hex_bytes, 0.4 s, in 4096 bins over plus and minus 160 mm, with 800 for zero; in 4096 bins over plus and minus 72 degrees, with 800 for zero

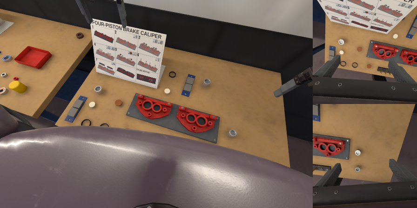R 440 351 199, 0 100 2, 100 0 -9, 110. L -165 270 431, 0 100 0, 98 0 -19, 110. Base. Camera 689, 0 90 43, 100 0 0

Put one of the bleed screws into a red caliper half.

6C094299081B81C6DE000800804800800800800000800800800
